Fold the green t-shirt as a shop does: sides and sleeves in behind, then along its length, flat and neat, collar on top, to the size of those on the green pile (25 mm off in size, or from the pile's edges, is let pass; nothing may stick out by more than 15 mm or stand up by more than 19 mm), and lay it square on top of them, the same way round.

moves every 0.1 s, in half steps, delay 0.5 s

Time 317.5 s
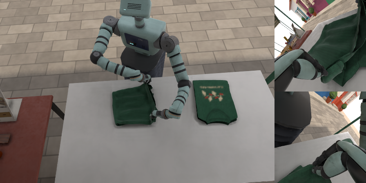C560 R507801442500600500590500544000t511528604i518538604m503539604e422742458 L519801371489599503597511477000t510457603i517464603m503453604e573782425

R482434502500510500500 L480432500498490494500e494472478
R478432500500510500500 L478430500500490496500e494468474
R474432500502510500500 L476432498500490498500
R472434500502510500500 L472434496500490498500t505486493i499508496
R470438500500510500500 L470436498500490496500
R470440500500510500500e472460516 L468438498498490496500
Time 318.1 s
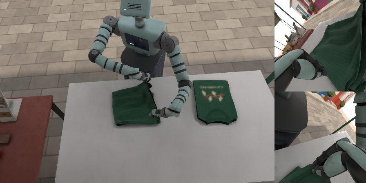C560 R505794442500600500592500539000t511528604i518538604m503539604e420738459 L517793371491600502598509481000t509456603i517464603m503454604e573780423

R468444500500510500500e472462518 L466442498498490498500t505487493i499508496
R466448500500510500500e470468520 L466446498500490498500
R464454499500510500500 L464454497500490498500
R462460499502510500500 L464460497500490498500
R460468499502510500500 L462466497500490496500
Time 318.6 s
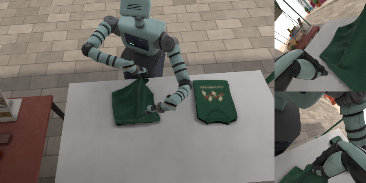C560 R498776442500600500595500530000t511528604i518538604m503539604e412726462 L510776370495600501599505490000t510456602i517463603m503453604e572770417

R460474499500510500500 L460472497498490496500
R458480499500510500500 L458480499498492498500
R460486501500510500500 L460486499500492498500
R476494500 L474492500500494498500
R492498502500502502500
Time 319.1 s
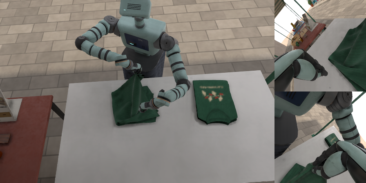C560 R488764441500600500598499521000t511528604i518538604m503539604e404717468 L501764368498600501600502500000t509456602i517464603m503453605e566761411

hold
hold
hold
hold
R498496504
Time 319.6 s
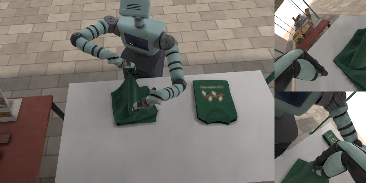C560 R479761440501600500599499513000t511528604i518538604m503539604e396715474 L492761367501600500600499506000t509456602i517464603m503453605e558756408

hold
L500496502
Le490506502
hold
hold
